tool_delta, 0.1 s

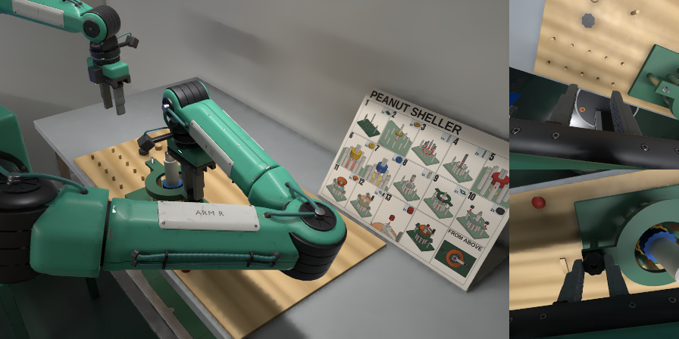R -125 596 838, 1 100 0, -64 0 77, 27. L -349 522 1095, 0 100 0, 75 0 -67, 44. Camera 723, 1 54 84, 100 -1 0

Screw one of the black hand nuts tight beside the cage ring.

R500500500500501540496 L500500500500500500500
